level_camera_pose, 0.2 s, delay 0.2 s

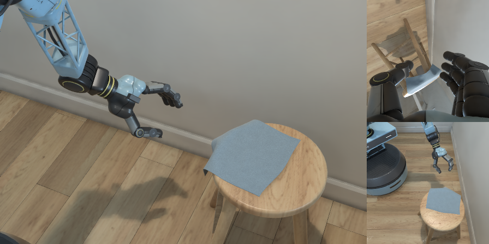R -83 1027 974, 72 69 9, 43 -54 73, 70, tips 0 -48 176, 30 45 178, 0 45 178, -30 45 178. Camera 1480, -2 73 68, 100 3 0
R479757494572569509543446573070t500500500i500500500m500500500r500500500

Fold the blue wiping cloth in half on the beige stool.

R483758492582557499547433557070i500501500m500501500r500501500
